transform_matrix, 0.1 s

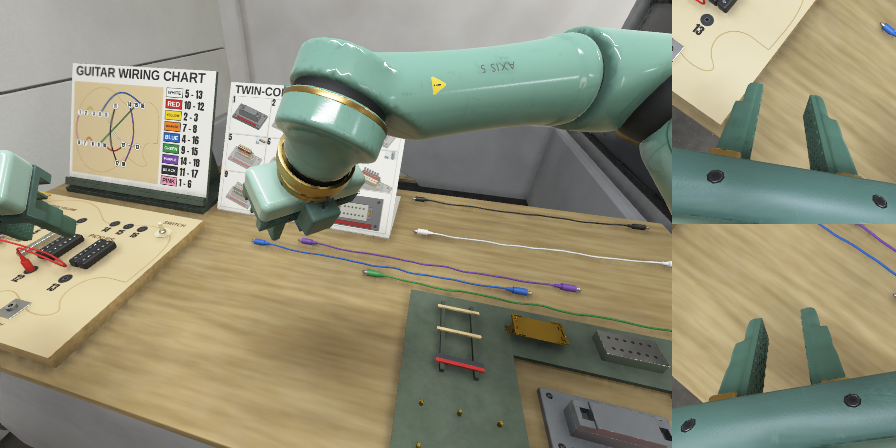R 519 -131 186, 57 6 -82, 11 -99 0, 27. L 589 125 215, 59 -18 -79, -29 -96 0, 33. Base. Head -26 34. Camera 185 -38 421, 75 -36 -56, -43 -90 0
right matrix: 0.817 0.112 0.566 0.519 0.094 -0.994 0.060 -0.131 0.569 0.004 -0.822 0.186; gripper: 0.027
left matrix: 0.755 -0.287 0.590 0.589 -0.225 -0.958 -0.178 0.125 0.616 0.001 -0.788 0.215; gripper: 0.033
base: 0.000 0.000 0.000
head: -0.446 0.597

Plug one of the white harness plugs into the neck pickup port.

head: -0.452 0.595
